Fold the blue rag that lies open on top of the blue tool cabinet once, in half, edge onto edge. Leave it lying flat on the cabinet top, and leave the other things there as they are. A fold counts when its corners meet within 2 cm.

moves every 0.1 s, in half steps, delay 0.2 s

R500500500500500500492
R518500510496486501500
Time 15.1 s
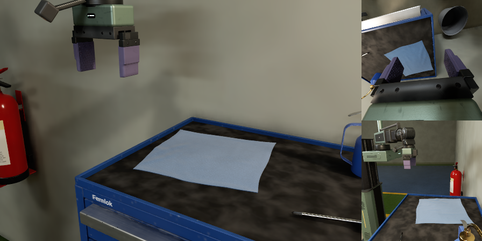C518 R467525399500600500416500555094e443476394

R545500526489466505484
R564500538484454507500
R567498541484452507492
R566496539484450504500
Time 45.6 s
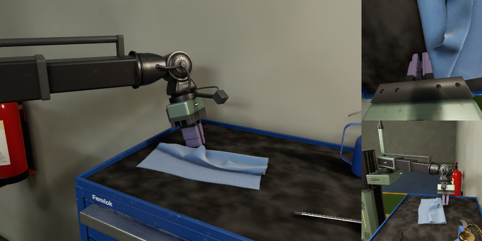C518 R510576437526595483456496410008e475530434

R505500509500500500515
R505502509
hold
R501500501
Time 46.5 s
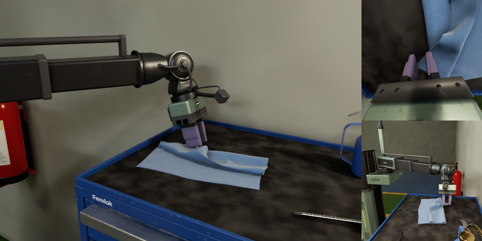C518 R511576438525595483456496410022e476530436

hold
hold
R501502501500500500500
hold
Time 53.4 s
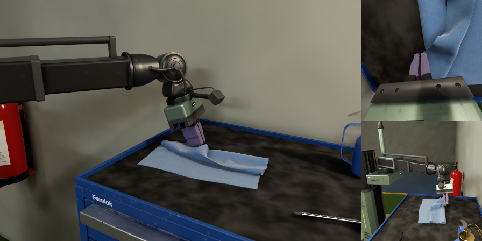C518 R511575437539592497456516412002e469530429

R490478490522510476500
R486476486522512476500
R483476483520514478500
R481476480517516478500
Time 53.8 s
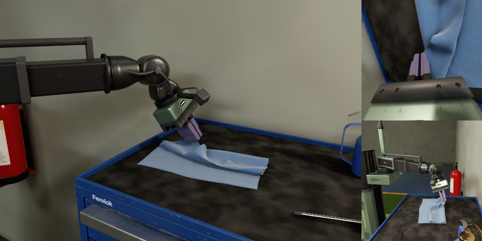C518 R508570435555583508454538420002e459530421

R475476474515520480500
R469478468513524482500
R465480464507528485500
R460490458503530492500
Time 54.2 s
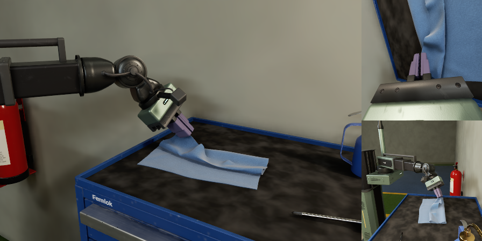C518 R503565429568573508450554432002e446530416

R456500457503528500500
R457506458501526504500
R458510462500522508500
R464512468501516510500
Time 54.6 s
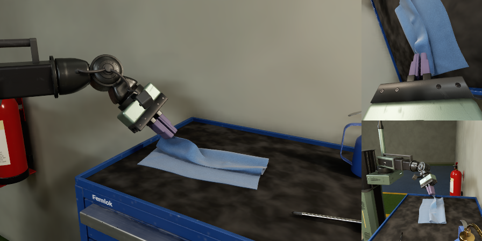C518 R493564420570571495438557446002e436530413

R471514475503512511500
R485510487503508509500
R496504496
hold
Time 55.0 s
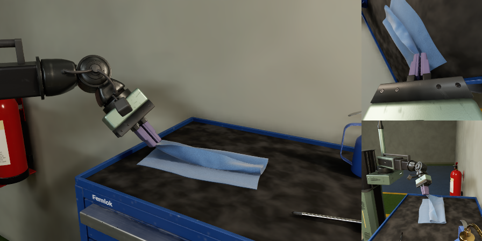C518 R487567415564576490429554454002e432530411

hold
hold
R500492503497502494500
R500484503496506487500
R500480500495510483500
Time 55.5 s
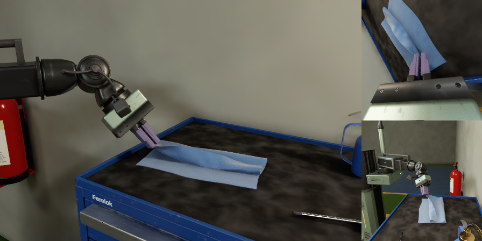C518 R487566415566575488430554454002e432530411

R499478499495510483500
R499478499496508484500
R499480496495508486500
R497488497497506491500
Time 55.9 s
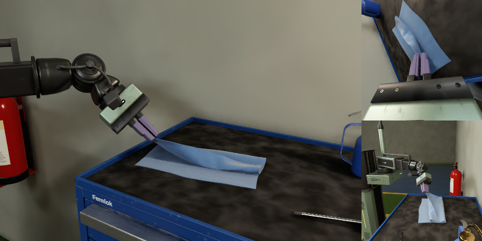C518 R486562415573565481434561456002e428530414

hold
R500498500
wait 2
R496514496504494510500
R490528490508486520500
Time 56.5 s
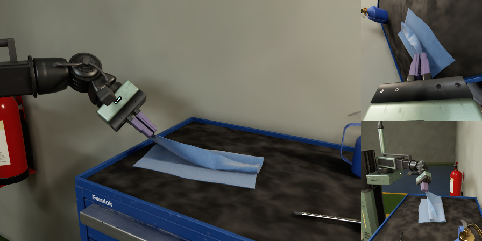C518 R486560415575562478435563457002e427530414

R490532487509484524500
R492532489508484526500
R495532491507486527500
R494530494507488530500
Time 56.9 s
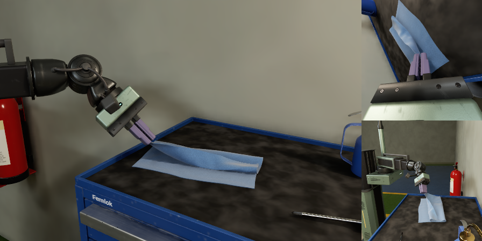C518 R484566413567574489431556454002e429530408

R496528496508490528500
R499522499508490526500
R501512499507492516500
R500504500
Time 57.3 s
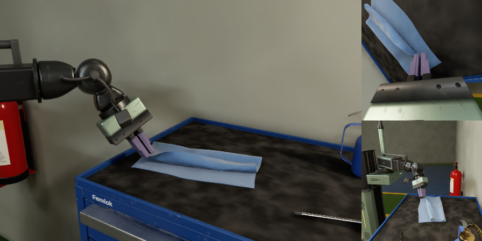C518 R483572412550586499425543450002e436530403

hold
hold
hold
hold
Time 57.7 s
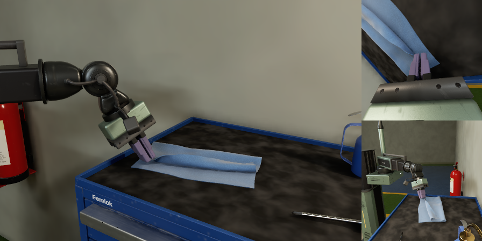C518 R483573412546589503424541449002e437530403

R500500500500500500512
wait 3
R500500500497502500504
R500500500486506500500
R500498500473508501505
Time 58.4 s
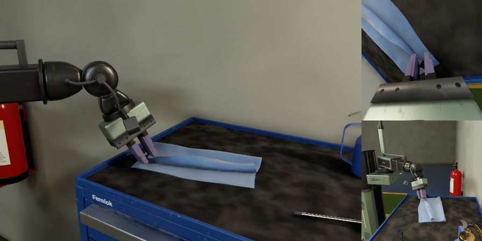C518 R483573412546589502424541449019e437530403

R499498501467508504500
R500498500469508508504
R501498501469506514500
R500498503469504516500
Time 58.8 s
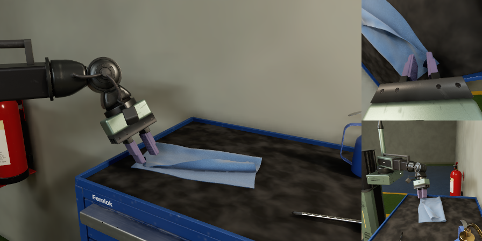C518 R483573412544588482421529447028e439530412

R500498503473502521500
R501498501477500522500
R501498501487500515500
R501500501
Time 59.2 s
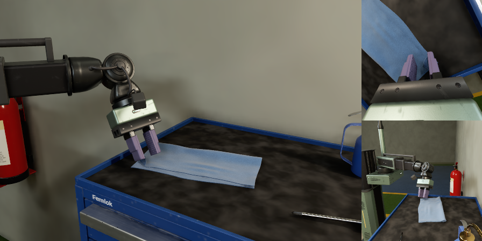C518 R483572412531587462417506445028e446530421

hold
hold
R499508499500500514500
R496512499500500525500
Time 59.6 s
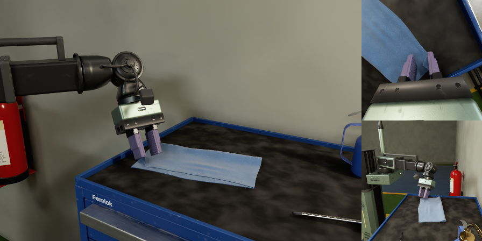C518 R484572412527587459417500445028e448530421

R489508494498500524500
R478502485497502520500
R473500481497502514500
R475500483498500510500
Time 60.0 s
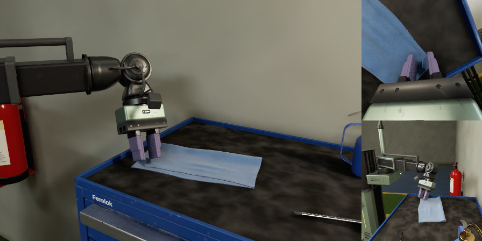C518 R481574411513590458418487445028e452530421

R480504485505502509500
R487508490510502507500
R496500496500500494500
R499488501488498481500
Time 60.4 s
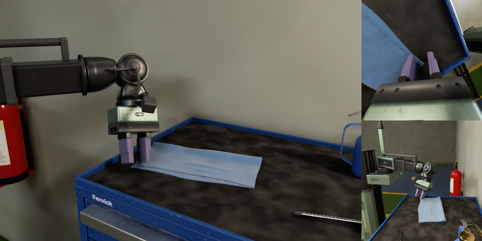C518 R477574407506592460418481446028e451530417

R500480503481496477500
R501478501481496477500
R500486503489496486500
R500494500496498496500
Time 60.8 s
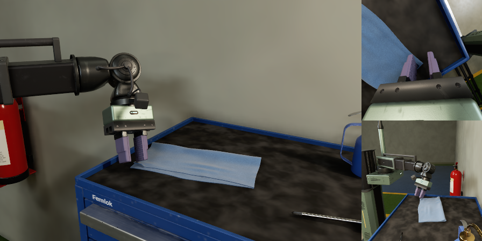C518 R476571407520585451417487445028e444530421

R500498500
hold
R500502500501500501500
R501510499510502504500
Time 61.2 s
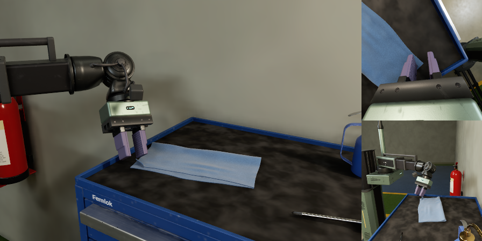C518 R476570408522583449417488445028e443530422

R500516497518502507500
R500518497522502509500
R499516499521502510500
R499512499515502507500
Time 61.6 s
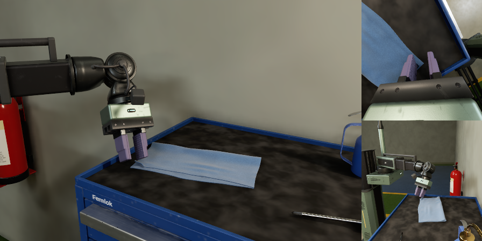C518 R476573407518588457417490445028e445530417

R499508499510502504500
hold
R500502500501500501500
R500502500
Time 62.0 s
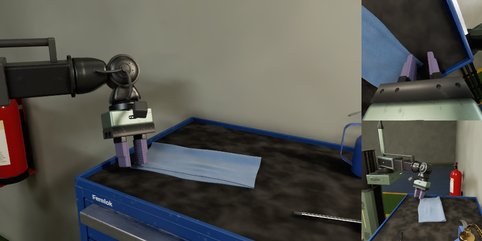C518 R476575407513593466417492445028e446530414

hold
hold
hold
R500492500490498493500
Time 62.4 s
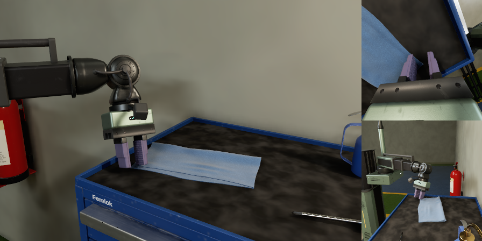C518 R476575407513593467417492445028e447530414

R500482500481498483509
R500476506478498477500
R501474507479498476528
R505472511479498476500
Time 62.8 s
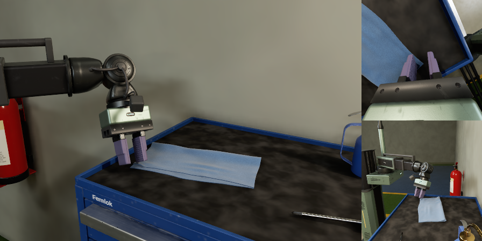C518 R476572407523587456417494445028e442530418

R507472513481500477500
R504482510489500486500
hold
hold
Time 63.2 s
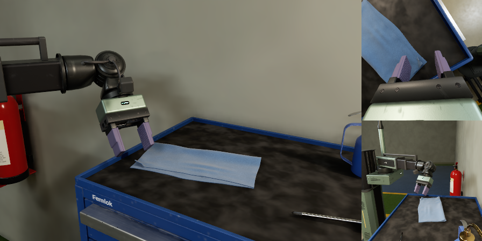C518 R477567410536576446417500445056e438530424

hold
R500500500500500500465
hold
hold
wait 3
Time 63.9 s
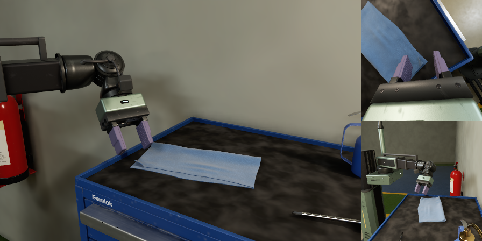C518 R477567410536576446417500445036e438530424

hold
hold
R510504504504500501500
R524514513513498507500
R525522515517498512500
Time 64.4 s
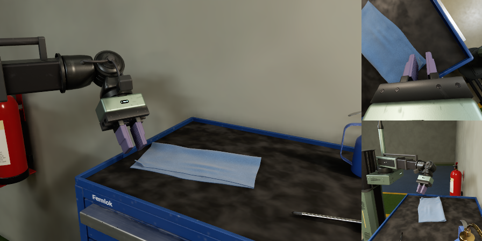C518 R477567410536576446417500445021e439530424

R514522506520498515500
R503520500518500513500
R497516497515500510500
R496514496514500509500
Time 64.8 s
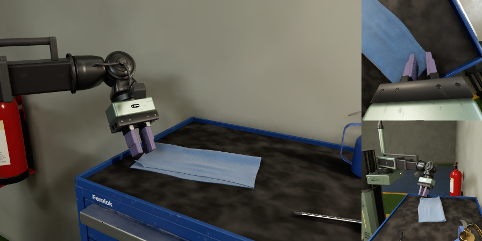C518 R481571412529586457417500444021e445530421

R496512496513500510500
R497512497513500510500
R499510499514500509500
R499508499510500507500
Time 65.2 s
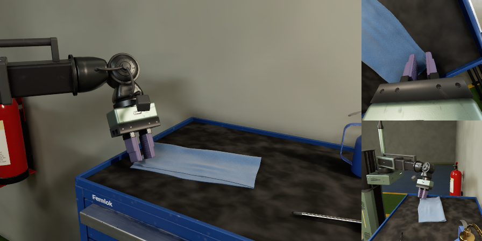C518 R481574411523591466417500444021e447530417

R500504500507500504500
R500502500506500503500
hold
hold
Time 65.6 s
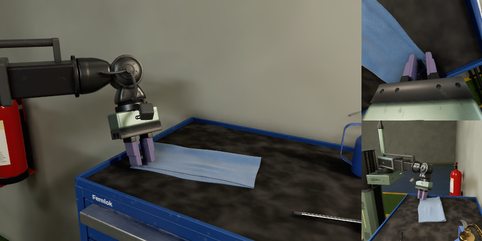C518 R480576411519594473417501444021e448530414

hold
R500502500499500501500
R500502500499500501495
hold
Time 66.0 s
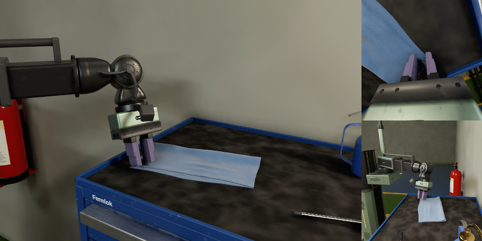C518 R480576411518595474417500444021e449530415

hold
hold
R503500500500500500500
hold
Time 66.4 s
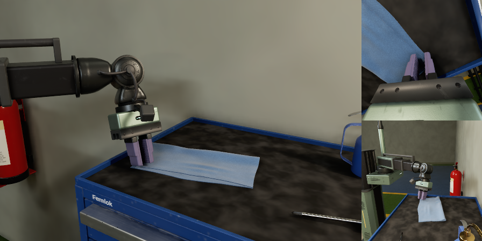C518 R480576411518595473417500444016e449530415

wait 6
R500500500500500500506
hold
hold
hold
hold
hold
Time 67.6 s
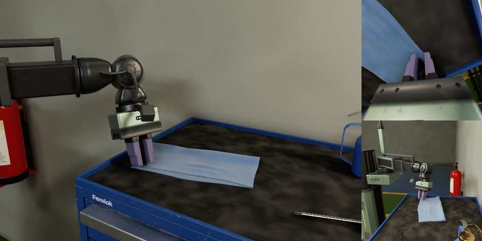C518 R480576411517595474417499444021e449530415

R501498501496500496500
R501490501486500488500
R500480500478500483518
R496476499475500483500
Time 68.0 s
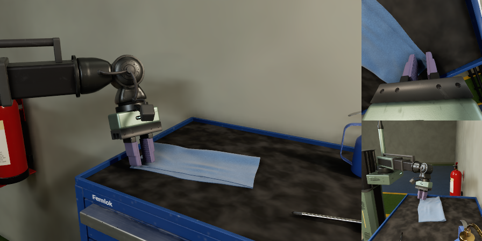C518 R480575411520594471417500444022e447530416

R494476497475500483520
R492476497479500484500
R489478497482500487500
R486480497483500488500
